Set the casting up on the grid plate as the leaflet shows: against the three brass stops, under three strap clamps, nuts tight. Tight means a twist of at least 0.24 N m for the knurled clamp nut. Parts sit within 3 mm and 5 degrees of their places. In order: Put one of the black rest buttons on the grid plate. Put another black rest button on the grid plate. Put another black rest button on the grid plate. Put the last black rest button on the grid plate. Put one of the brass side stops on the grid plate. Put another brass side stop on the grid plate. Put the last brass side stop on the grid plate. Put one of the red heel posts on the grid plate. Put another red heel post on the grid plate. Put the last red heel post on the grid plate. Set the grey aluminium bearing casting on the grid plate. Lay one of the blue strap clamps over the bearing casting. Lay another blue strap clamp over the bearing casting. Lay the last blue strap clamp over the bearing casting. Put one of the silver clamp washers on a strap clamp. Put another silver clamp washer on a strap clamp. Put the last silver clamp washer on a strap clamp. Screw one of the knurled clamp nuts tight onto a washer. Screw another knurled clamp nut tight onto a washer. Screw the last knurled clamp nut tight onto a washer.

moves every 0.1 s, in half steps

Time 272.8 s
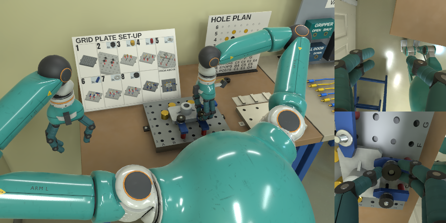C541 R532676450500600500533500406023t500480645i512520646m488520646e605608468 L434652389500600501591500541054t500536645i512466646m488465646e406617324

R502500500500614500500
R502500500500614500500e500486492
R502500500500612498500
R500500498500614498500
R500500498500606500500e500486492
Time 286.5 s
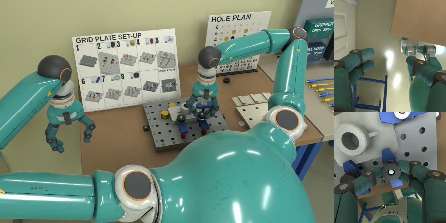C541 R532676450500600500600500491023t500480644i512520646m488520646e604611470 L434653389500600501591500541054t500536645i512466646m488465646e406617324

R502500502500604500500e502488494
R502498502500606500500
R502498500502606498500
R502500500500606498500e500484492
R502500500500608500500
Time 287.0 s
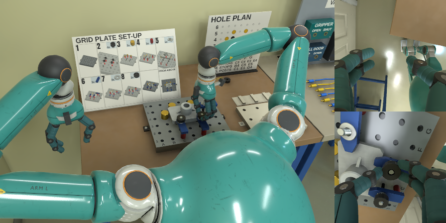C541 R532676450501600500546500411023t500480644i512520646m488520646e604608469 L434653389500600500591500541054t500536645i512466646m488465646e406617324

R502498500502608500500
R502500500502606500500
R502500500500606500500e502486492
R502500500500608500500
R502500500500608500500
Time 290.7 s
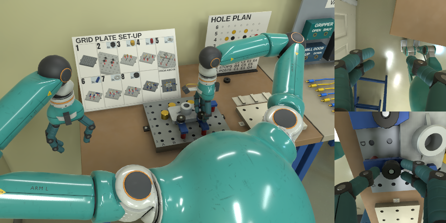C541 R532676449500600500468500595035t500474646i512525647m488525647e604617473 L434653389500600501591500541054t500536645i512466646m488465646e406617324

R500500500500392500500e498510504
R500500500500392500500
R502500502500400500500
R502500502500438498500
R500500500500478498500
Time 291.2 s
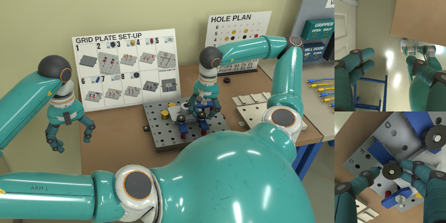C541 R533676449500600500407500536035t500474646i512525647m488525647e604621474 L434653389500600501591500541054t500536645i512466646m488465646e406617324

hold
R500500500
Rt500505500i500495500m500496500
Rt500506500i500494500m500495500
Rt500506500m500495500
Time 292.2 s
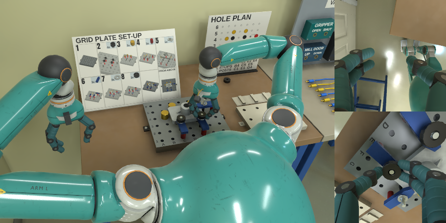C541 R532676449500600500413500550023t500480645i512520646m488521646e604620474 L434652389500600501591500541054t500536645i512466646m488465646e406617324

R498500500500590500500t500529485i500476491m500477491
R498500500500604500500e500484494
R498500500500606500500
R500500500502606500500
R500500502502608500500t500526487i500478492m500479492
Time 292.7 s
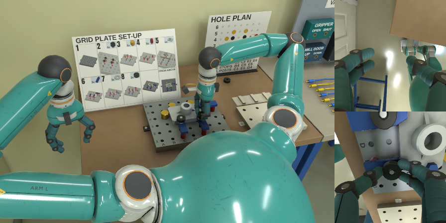C541 R532676449500600500493500600023t500481645i512520646m488521646e604617473 L434653389500600501591500541054t500536645i512466646m488465646e406617324

R500500502500608500500t500522490i500482494m500483494e502486494
R500500502500606500500t500525488i500480492m500480493
R500500502500608500500t500528486i500478491m500478491
R500500502500608500500t500529485i500477490m500477491e502486494
R502500502500606500500i500477491
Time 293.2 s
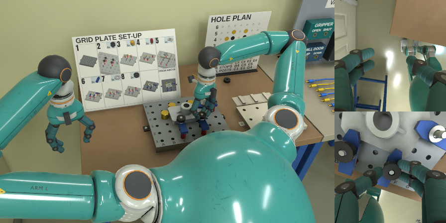C541 R531676449500600500581501559023t500480645i512520646m488521646e604614471 L434653389500600501591500541054t500536645i512466646m488465646e406617324

R502500502500606500500
R502500502500608498500e500488494
R502500500500608498500
R502500500502606500500
R504500500502604500500e502488494
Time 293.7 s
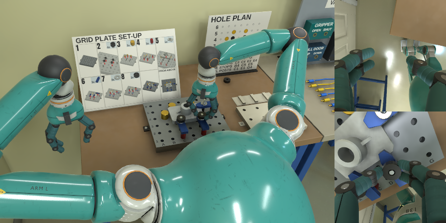C541 R532676450499600500593501463023t500480645i512520646m488520646e604611470 L434652389500600501591500541054t500536645i512466646m488465646e406617324

R504500500500604500500t500526487i500479492m500479492
R502500500500606500500t500528486i500478491e502484492
R502500500500608500500t500529485i500477491m500477491
R502500498500608500500
R502500498500608500500
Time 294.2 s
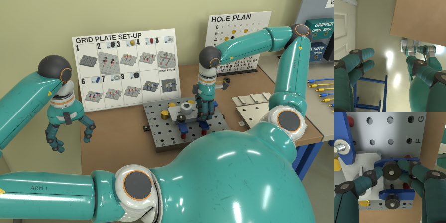C541 R532676450500600500518500402023t500480645i512520646m488520646e605608468 L434653389500600500591500541054t500536645i512466646m488465646e406617324

R502500498500606500500e500486492
R502500498500606500500
R502500498500606500500
R500500498500608500500t500526487i500479492m500479492e500484492
R500500498500600500500t500529485i500477491m500477491
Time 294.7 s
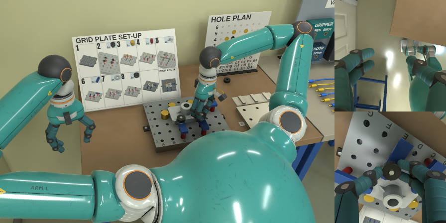C541 R533676450500600500426500432023t500480645i512520646m488521646e605605467 L434652389500600501591500541054t500536645i512466646m488465646e406617324

R500500500500562500500
R500500500500522500500
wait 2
Rt500522490i500482494m500482494
R498498500500498500500t500508497i500494498m500494498
R498498500500494500500t500499500i500501500m500501500
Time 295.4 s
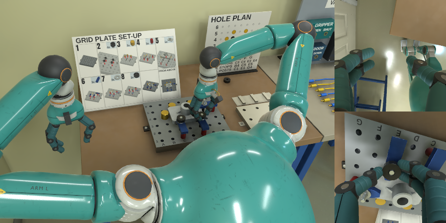C541 R533676450500600500416500446023t500480645i512520647m488521646e605604466 L434653389500600501591500541054t500536645i512466646m488465646e406617324

R500500500500482500500t500498500i500502500m500502500
R500500502500448500500t500498500i500503500m500503500
R498500502500412500500t500497500i500503500m500504500
R498500500500396500500i500503500e498508506
R500500500500392500500m500501500
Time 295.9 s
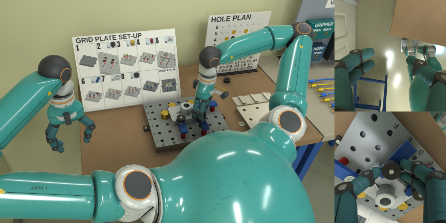C541 R532676450500600500459500409032t500476646i512524647m488525647e605606467 L434652389500600501591500541054t500536645i512466646m488465646e406617324

R500500500500392500500t500498500
R500502500500392500500e496510504
R498500500500392500500
R498500498500392500500
R498500498500392500500
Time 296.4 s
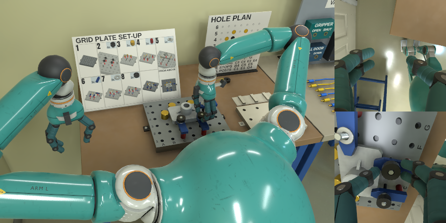C541 R532676450500600500557500418034t500474646i512525647m488525647e605609469 L434653389500600501591500541054t500536645i512466646m488465646e406617324

R500500500500392500500e498508504
R500500500500394500500
R498500498500394500500
R500500498500392500500e498508504
R500500498498392500500
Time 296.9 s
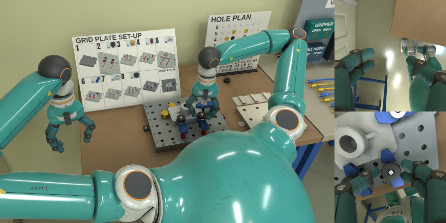C541 R532676450500600500600500505035t500474646i512526647m488525647e604612471 L434653389500600501591500541054t500536645i512466646m488465646e406617324

R500500498498394500500
R500500498500394500500e500508504
R502500500500394500500
R502500498500394500500
R500500498500394500500
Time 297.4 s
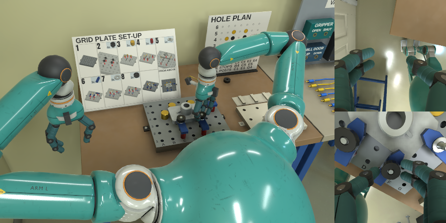C541 R532676449500600500549500587035t500474646i512526647m488525647e604615472 L434653389500600501591500541054t500536645i512466646m488465646e406617324

R500500500500392500500e498510504
R502500500498392500500
R502500500498392500500e502508502
R502500502500392500500
R500500502500392500500
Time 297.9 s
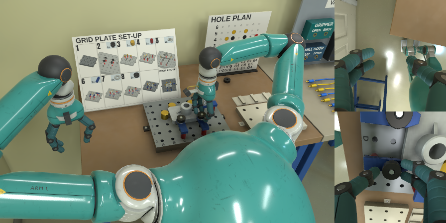C541 R532676449500600500451500587035t500474646i512526647m488525647e604618473 L434653389500600501591500541054t500536645i512466646m488465646e406617324

R500500500500392500500e500510504
R500500500500400500500
R502500500500438500500
hold
hold
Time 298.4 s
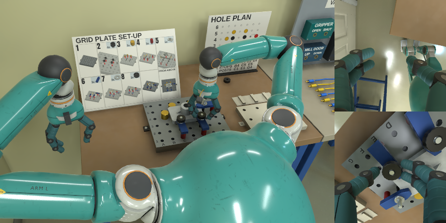C541 R532676449500600500407500536035t500474646i512526647m488525647e604620474 L434653389500600501591500541054t500536645i512466646m488465646e406617324

hold
R498500502t500505500i500494500m500495500
hold
R500500502500502498500t500505500m500495500
R500500500500504498500t500501500i500494500m500495500
R500500500500512500500t500506498i500495498m500496499
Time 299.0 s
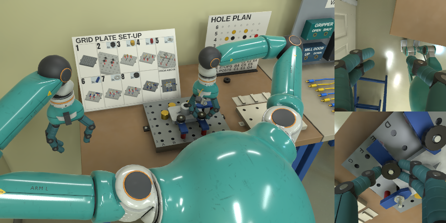C541 R532676450500600500407500538027t500477646i512521647m488521647e603620474 L434653389500600501591500541054t500536645i512466646m488465646e406617324

R500500500500526500500t500517493i500486495m500488496
R502500498500560500500t500528487i500480491m500480492
R500500498500594500500t500529486i500477491m500478491e504484494
R500500500502610500500t500529486i500477490m500478491
R498498500502614500500
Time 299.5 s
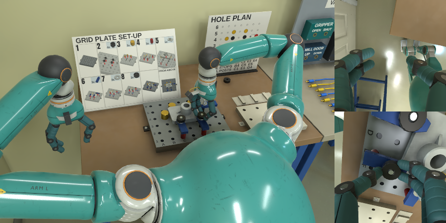C541 R532676449500600500449500586023t500480645i512520646m488519646e604618473 L434653389500600501591500541054t500536645i512466646m488465646e406617324

R498498500500614500500e502484494
R498498500500614500500
R498498500502614500500
R498498502502614500500
R498498502502614500500e500484494
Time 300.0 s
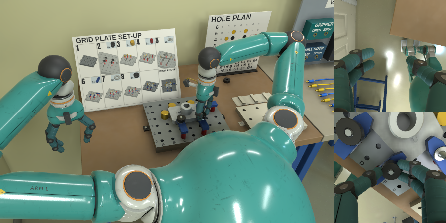C541 R532677449500600500552500585023t500480645i512520646m488519646e604615472 L434652389500600501591500541054t500536645i512466646m488465646e406617324

R500498502502614500500
R500498502500614500500
R500500504500614500500e502488494
R500500504502614500500
R500498502502614500500
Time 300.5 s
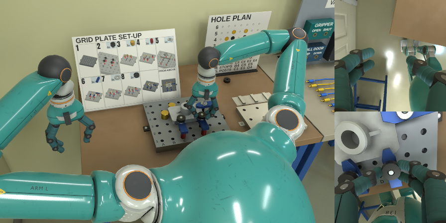C541 R532677450500600500600500494023t500480645i512520646m488520646e604612471 L434652389500600501591500541054t500536645i512466646m488465646e406617324

R500498502502612500500e504486494
R502500502500610500500t500526488i500479492m500480492
R502498502500612500500t500521491i500482494m500483494e504486492
R502498502500606498500t500524489i500480492m500481492
R502500502502566498500t500527487i500478491m500479491
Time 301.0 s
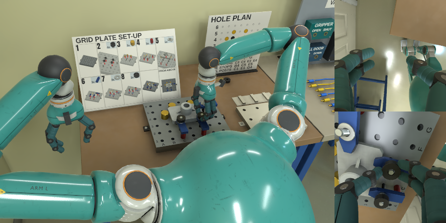C541 R532677450500600500546500411023t500480645i512520647m488520646e604609469 L434653389500600501591500541054t500536645i512466646m488465646e406617324

R502500502500524500500t500528486i500477490m500478490
R500498502500504500500m500478491
Rt500528487
Rt500521491i500482493m500483494
Rt500507497i500494498m500494498
R502500500500498500500t500499500i500501500m500501500
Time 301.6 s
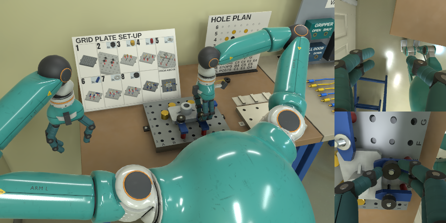C541 R532677450500600500536500407023t500480645i512520647m488520646e604608469 L434653389500600501591500541054t500536645i512466646m488465646e406617324

R502500500500494500500t500498500i500502500m500502500
R500500500500488500500t500497500i500503500m500503500
R500500500500482500500t500497500i500503500
R500500500500480500500m500502500
R500500500500488500500t500499500i500502500
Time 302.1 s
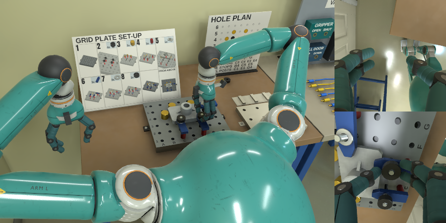C541 R532677450500600500547500412032t500475645i512524647m488524647e604609469 L434653389500600501591500541054t500536645i512466646m488465646e406617324

Rt500499500
Rm500501500
hold
Rt500503501i500495500m500496500
Ri500494500m500495500
Rt500504500m500495500
Rt500505500i500499500m500498500
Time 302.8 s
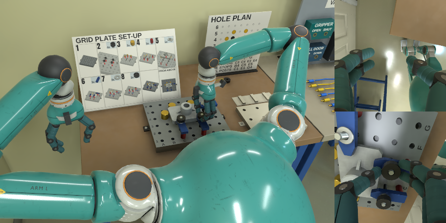C541 R532677450500600500549500413028t500477646i512522647m488522647e604609469 L434653389500600501591500541054t500536645i512466646m488465646e406617324

R500500500500502500500t500502499i500498499
Rt500512496i500490497m500491497
R500500500500508500500t500522490i500481493m500482493
R500500500500534500500t500529485i500476490m500476490e502488494
R500500500500562500500t500528486
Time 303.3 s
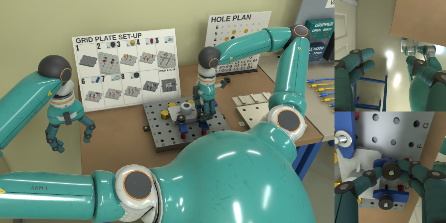C541 R532677450500600500538500407023t500480645i512520646m488520646e604608469 L434653389500600501591500541054t500536645i512466646m488465646e406617324

R500498500502576500500
R500498500502580500500i500477491
R500498500500580500500
R500498500500574500500
R500498500500548500500e502490494
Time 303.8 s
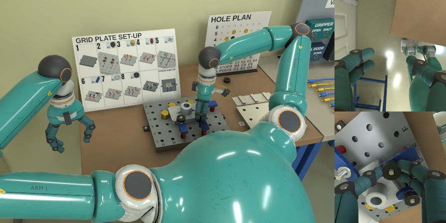C541 R532677450500600500468500405023t500480645i512519646m488520646e605607468 L434653389500600501591500541054t500536645i512466646m488465646e406617324

hold
R500498500
hold
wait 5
R500496500500504500500t500515494i500488496m500488496
Rt500499500i500499500m500499500
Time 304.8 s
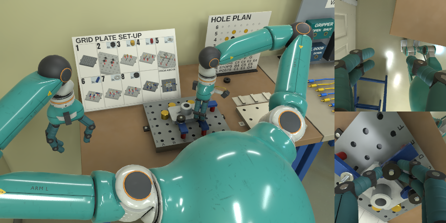C541 R532677450500600499461500408023t500480645i512519646m488520646e605606467 L434653389500600501591500541054t500536645i512466646m488465646e406617324

Rt500498500i500501500m500501500
Rt500498500i500503500m500503500
Rt500497500i500503500m500503500
R500496500t500493500i500508500m500508500
R500480500t500493500i500508500
